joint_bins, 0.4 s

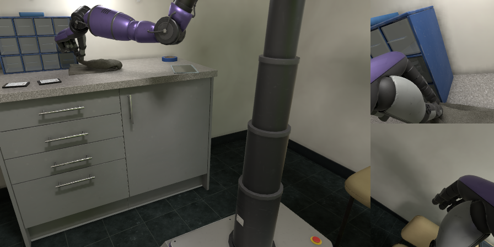R joints 70 5 -66 109 34 -114 77, 660 79 1328, 0 0 -100, 100 0 0, 168, tips 26 -18 216, 37 182 218, 7 183 219, -22 184 213, -49 181 180. L joints -20 13 136 78 34 -54 -12, -485 1075 988, 14 39 -91, 54 -80 -26, 0, tips 27 -70 218, 28 -96 221, 11 -79 109, -18 -76 98, -39 -73 89. Torso joints 758. Camera -663 -636 1231, 43 82 -39, 89 -46 0

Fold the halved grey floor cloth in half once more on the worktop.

128 128 128 128 128 128 128 255 128 128 128 128 128 128 128 128 128 128 128 128 128 128 128 128 128 128 128 128 129 128 0 127 136 132 126 121 132 128 127 126 128 128 127 128 128 127 128
